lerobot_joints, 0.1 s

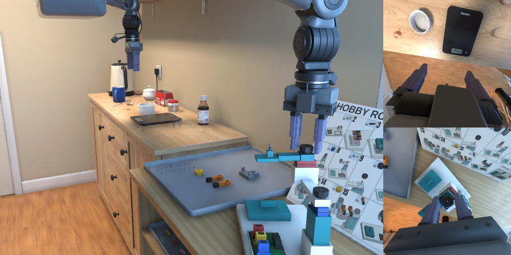R joints 55 80 -75 72 -70 0 -132, 375 -647 215, 0 0 -100, 54 -84 0, 36. L joints 5 91 -21 118 -75 -6 117, 319 473 283, 0 0 -100, 0 -100 0, 94. Torso joints 742. Base. Camera -132 -1178 441, 40 88 -26, 91 -42 0
{"right_j1.pos": 55.0, "right_j2.pos": 79.7, "right_j3.pos": -74.9, "right_j4.pos": 71.6, "right_j5.pos": -69.9, "right_j6.pos": 0.4, "right_j7.pos": -131.7, "right_grip.pos": 39, "left_j1.pos": 4.9, "left_j2.pos": 91.3, "left_j3.pos": -20.9, "left_j4.pos": 118.4, "left_j5.pos": -75.2, "left_j6.pos": -6.3, "left_j7.pos": 117.2, "left_grip.pos": 100, "t1.pos": 742.2, "forward.pos": 0.0, "left.pos": 0.0, "turn_left.pos": 0.0}

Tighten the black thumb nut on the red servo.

{"right_j1.pos": 56.0, "right_j2.pos": 79.8, "right_j3.pos": -76.2, "right_j4.pos": 71.8, "right_j5.pos": -69.6, "right_j6.pos": 0.5, "right_j7.pos": -157.5, "right_grip.pos": 39, "left_j1.pos": 4.9, "left_j2.pos": 91.3, "left_j3.pos": -20.9, "left_j4.pos": 118.4, "left_j5.pos": -75.2, "left_j6.pos": -6.3, "left_j7.pos": 117.2, "left_grip.pos": 100, "t1.pos": 742.2, "forward.pos": 0.0, "left.pos": 0.0, "turn_left.pos": 0.0}
